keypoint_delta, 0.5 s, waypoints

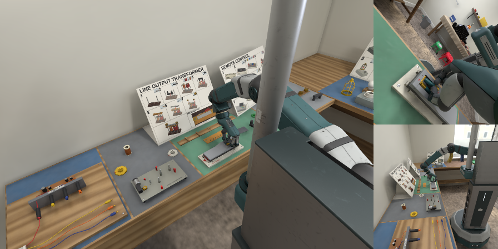R 150 748 792, -15 98 -9, 58 1 -82, 1, tips 18 34 106, 19 56 108, 7 45 64. Base. Camera 785, -4 61 79, 100 6 0

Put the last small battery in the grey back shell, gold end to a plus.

R500501500497500505503500496t500497500i499505500m500500500 B500500500
